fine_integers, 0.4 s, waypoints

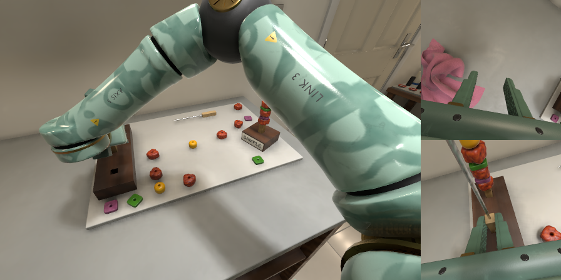R 663 -66 96, 76 -21 -62, -28 -96 -2, 15. L 598 325 251, 43 3 -90, 8 -100 1, 44. Base. Head -37 39. Camera 189 -52 402, 62 -47 -62, -61 -80 0
66300,-6556,9626,27056,-3925,13175,1491,59792,32534,25051,-30496,-1306,-6935,4367,0,0,0,-6507,6735

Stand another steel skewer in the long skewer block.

66282,-6479,8475,27042,-3929,13199,0,59810,32521,25038,-30494,-1305,-6931,4367,3,2,0,-6503,6734
